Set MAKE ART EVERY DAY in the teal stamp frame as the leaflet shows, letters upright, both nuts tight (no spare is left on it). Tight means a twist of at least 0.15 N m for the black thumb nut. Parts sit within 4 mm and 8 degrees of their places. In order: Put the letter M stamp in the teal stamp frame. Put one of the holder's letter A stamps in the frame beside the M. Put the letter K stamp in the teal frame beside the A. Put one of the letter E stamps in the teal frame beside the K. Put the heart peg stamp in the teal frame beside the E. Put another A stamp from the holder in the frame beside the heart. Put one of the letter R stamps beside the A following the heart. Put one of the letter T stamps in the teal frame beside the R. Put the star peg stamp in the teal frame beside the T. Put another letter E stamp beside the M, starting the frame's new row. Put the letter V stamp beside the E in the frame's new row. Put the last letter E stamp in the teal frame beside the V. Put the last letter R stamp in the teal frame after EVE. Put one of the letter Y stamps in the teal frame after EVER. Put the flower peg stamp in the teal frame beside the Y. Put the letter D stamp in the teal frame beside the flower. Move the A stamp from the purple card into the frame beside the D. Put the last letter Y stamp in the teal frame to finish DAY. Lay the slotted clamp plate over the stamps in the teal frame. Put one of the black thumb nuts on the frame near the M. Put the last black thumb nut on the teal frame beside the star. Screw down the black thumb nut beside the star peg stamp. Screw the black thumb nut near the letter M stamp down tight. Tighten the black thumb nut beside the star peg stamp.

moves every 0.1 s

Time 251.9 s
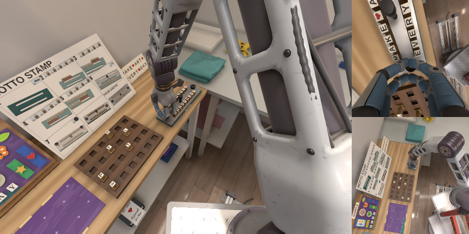C553 R490634359500600500566500425000t519492648i518501645m482502644r482491645e515494311 E502552

R498492501501480498500t500494498i500511501m500512501r500493501
R496497503502467498500t500487498i500522502m500522502r500486502
R495498504503456498500t499485499i500522502m500522502r500486502
R494499503504450499500
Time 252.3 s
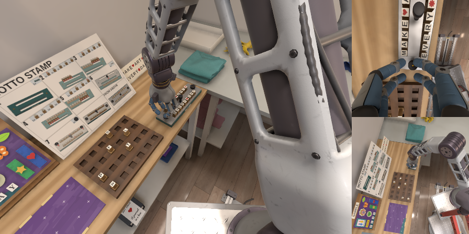C553 R488632360502600504592500460021t519481646i518518646m482518646r482480646e514493309 E502552

R494500501505448499500t500494500
R494500501505448500500r500498500
R494500500504449501500
R496500499503458501500
